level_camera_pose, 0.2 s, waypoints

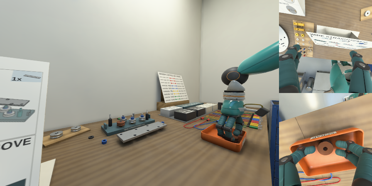R 357 186 353, 0 100 0, -91 0 -41, 47, tips 0 -33 130, 12 31 131, -12 31 131. L -464 -176 8, 0 100 0, 75 0 66, 126, tips 0 75 145, 12 -74 147, -12 -74 147. Base. Head -41 2. Camera 200, 0 4 100, 100 0 0
R589547338500600500409500459047t500500500i500500500m500500500 L384456252500600500575500566126t500500500i500500500m500500500 B500500500 E500500

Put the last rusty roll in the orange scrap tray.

R588537338500600500409500458047t500499500m500501500 E501500
